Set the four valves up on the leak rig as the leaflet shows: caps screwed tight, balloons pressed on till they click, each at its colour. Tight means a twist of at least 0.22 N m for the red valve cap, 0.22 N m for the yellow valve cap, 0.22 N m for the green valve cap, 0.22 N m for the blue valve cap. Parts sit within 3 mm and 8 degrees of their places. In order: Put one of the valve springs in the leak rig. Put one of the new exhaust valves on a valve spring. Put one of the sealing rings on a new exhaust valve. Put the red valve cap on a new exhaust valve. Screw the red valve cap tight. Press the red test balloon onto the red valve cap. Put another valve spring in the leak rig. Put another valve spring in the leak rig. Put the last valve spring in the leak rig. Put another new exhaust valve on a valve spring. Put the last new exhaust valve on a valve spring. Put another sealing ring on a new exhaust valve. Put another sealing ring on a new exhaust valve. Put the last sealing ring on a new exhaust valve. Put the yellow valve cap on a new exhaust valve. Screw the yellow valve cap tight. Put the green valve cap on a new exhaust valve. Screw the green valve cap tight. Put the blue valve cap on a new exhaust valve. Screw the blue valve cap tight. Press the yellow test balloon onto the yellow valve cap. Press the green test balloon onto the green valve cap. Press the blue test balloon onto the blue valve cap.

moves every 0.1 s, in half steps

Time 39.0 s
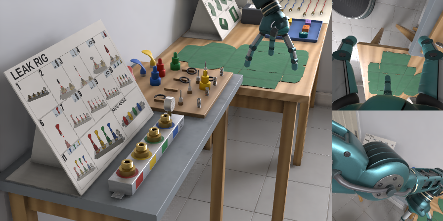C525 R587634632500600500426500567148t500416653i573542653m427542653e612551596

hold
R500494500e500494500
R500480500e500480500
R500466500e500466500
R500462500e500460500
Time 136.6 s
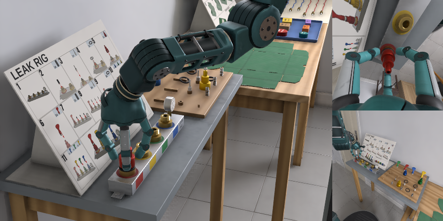C525 R479635484501600500594500465043t500470652i527515653m474515653e549571515

R502500501500402500500
R502498501500408500500
R500498500499440502500
R500500500
R500502500498496499500
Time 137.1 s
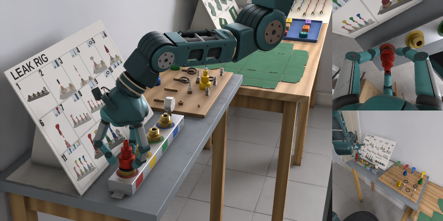C525 R479634484499600500597500526043t500470652i526515652m474515653e553575521

hold
hold
hold
Rt500505500i496498500m505497500
hold
Rt500505500i496498500
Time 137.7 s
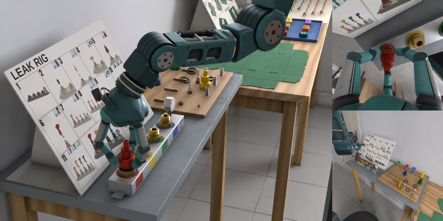C525 R480635484500600500597500526037t500474652i524514652m477513653e553575522

Rt500505500i496498500m505497500
Rt500503500i496498500m501500500
Rt500500499i496498500
Rt500502499i499500500m503498499
Rt500510496i490494495m513492494
Rt500517493i483490490m521488489
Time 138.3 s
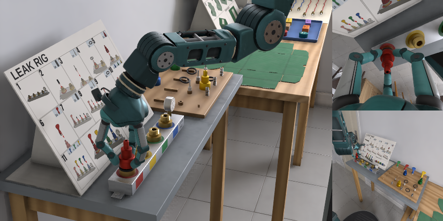C525 R480635483500600500597500526031t500476652i520512652m479512653e553575522

Rt500517493i482489490m521488489
hold
hold
R500498500500514500500
R500498500500530500500
R500500500500538500500
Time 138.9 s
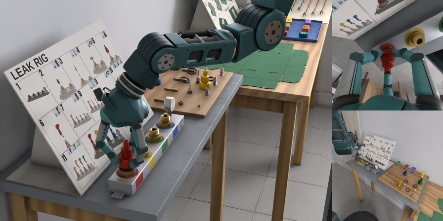C525 R480635483500600500599500516028t500478652i519511652m480511652e553574521

R500500500502538501500
R500500500502538501500
R500500500500538500500
R500498500500538500500
R500498500500538500500
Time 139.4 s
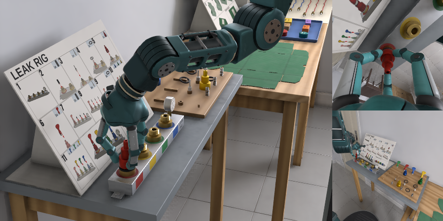C525 R480635483500600500598500482028t500478652i519511652m480511652e551573517

R498500499500538500500
R498498499500538500500
R500498500500536500500
R500500500500536500500t500518492i480488489m522487488
R498498499501538498500t500515493i482490490m519488489
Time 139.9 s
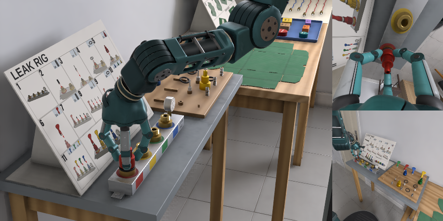C525 R480635483500600499587500451028t500478652i519511652m480511652e548570514

R498498499501538498500m519488490
R498500499500538500500t500516493i481489490m520487489
R497500501502538501500t500519492i478487488m523486487
R497498501500538500500t500521490i476486485m525485484
R497500501500538500500i475485484m526484483
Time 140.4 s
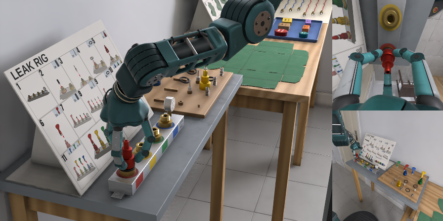C525 R480635483500600500569500427028t500478652i519511652m481511652e543566509

R497500501500538500500m526484483
R497498501500538500500m526484484
R497498501500538500500
R497498501500536500500
R497498501500536500500
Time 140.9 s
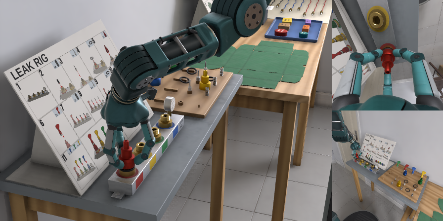C525 R480635483500600500541500409028t500478652i519511652m481511652e538561505

R497498501500538500500
R497500501501538498500
R497500501499536497500
R497498501498524499500
hold
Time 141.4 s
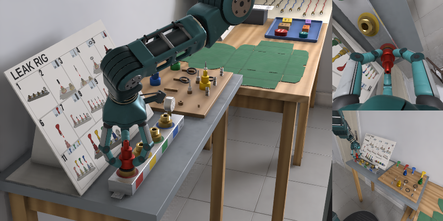C525 R480635483500600500509500400028t500478652i519511652m481511652e531554502

hold
R499498502t500516492i480488489m520488489
Rt500506498i493496497m507496497
Rt500499500i501500500m499500500
R499498502500494500500t500499500
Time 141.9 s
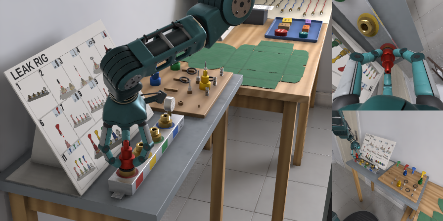C525 R480635483500600500508500400030t500477652i521512652m480512653e531555502

R499500502500460500500t500498500i501501500m499501500
R500500500500424500500t500498500i501501500m499501500
R502500501500404500500t500495500i503502500m495503500
R501500503500402500500t500495500i504502500
R501500503500402500500
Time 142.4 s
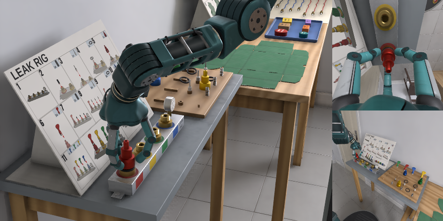C525 R479635483500600500564500423040t500472653i525514653m476514653e542566509

R501502503500402500500i501501500
R502502501499402502500
R502502501499400502500
R500500500500400500500
R499500502500408500500
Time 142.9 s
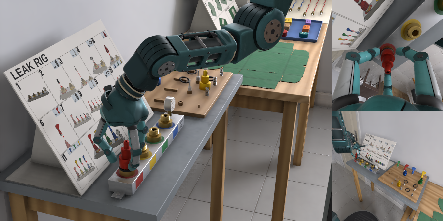C525 R480635484500600500600500491043t500470653i526515653m474515653e552574519

R499498502499440502500
R502500501
hold
hold
hold
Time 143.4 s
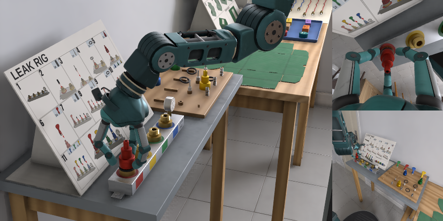C525 R480635483499600500597500526043t500470653i526515653m474515653e554575522

Rt500503500i497498500m503499500
Rt500505500i495497500m504497500
Rt500505500
Rt500505500i495497500m505497500
Rt500501500i495497500m505497500
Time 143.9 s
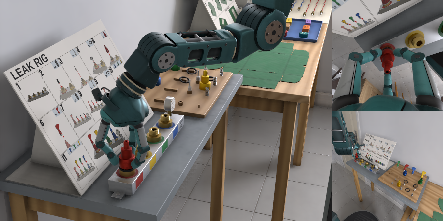C525 R480635483500600500597500526033t500475653i521512653m478513653e554575522

Ri495497500m501500500
Rt500505498i495497497m506497497
Rt500514495i485491492m516491492
Rt500518492i481489489m520488489
hold
Rt500516493
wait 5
R501498498
hold
hold
